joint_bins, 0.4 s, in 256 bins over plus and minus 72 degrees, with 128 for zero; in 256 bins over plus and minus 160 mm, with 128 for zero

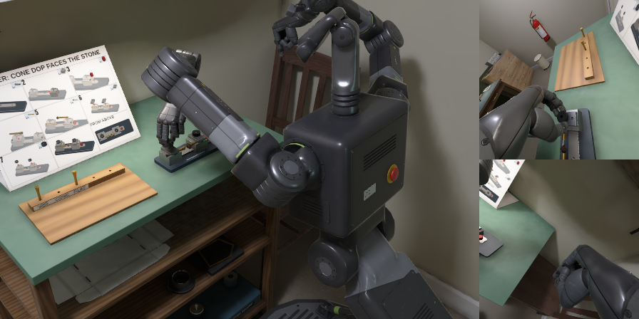R joints 122 57 -65 117 -92 105 -122, 431 -235 254, 0 0 -100, 100 0 0, 0, tips 22 44 80, 18 48 125, 6 44 75, -10 40 66, -22 38 59. L joints 133 13 -128 82 120 -106 166, 500 166 81, 0 0 -100, 42 -91 0, 17, tips 15 -29 124, 24 -63 125, 6 -60 125, -10 -43 56, -22 -42 51. Torso joints 181. Camera -457 897 810, 57 -61 -55, -72 -69 2

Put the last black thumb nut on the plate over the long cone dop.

128 128 128 128 128 128 128 0 128 128 128 128 128 128 128 128 128 128 128 128 128 128 128 128 128 128 128 128 128 128 6 128 128 128 128 128 128 128 128 128 128 128 128 128 128 128 128
